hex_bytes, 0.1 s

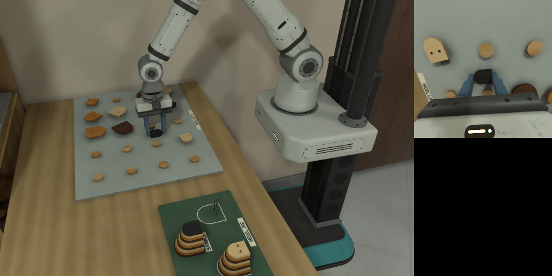R -171 687 1007, -1 100 0, -94 -1 -34, 41. Base. Camera 709, 0 58 81, 100 0 0

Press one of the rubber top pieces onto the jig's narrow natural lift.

8257FD74280E8057F2B6C800800800
